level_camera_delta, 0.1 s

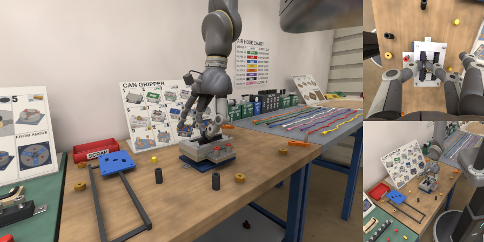R 66 136 468, -17 99 -2, -55 -7 83, 3, tips 0 -14 175, 30 94 176, 0 12 177, -30 95 177. Base. Camera 241, -1 22 98, 100 6 0

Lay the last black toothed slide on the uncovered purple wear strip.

R502502498500500500497t500517492i500500500m500474487r500500500 B500500500
